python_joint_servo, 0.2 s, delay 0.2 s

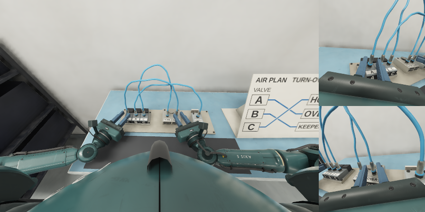R joints 38 50 -93 125 -57 -62 -77, 421 -93 79, 93 36 -6, 36 -93 0, 26. L joints 31 66 -84 124 109 45 122, 427 171 76, 89 -44 -5, -44 -90 0, 26. Torso joints 420. Base. Head 0 48. Camera 108 0 496, 67 0 -74, 0 -100 0
right.servo_j([0.662, 0.868, -1.630, 2.189, -0.987, -1.088, -1.346])
right.gripper.move(0.026)
left.servo_j([0.544, 1.158, -1.464, 2.163, 1.910, 0.782, 2.125])
left.gripper.move(0.026)
torso.move(0.420)
base.move(0.000, 0.000, 0.000)
head.move(0.001, 0.838)

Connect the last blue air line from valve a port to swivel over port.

right.servo_j([0.584, 1.016, -1.668, 2.343, -1.109, -1.131, -1.335])
right.gripper.move(0.066)
left.servo_j([0.463, 1.347, -1.485, 2.295, 1.774, 0.837, 2.228])
left.gripper.move(0.066)
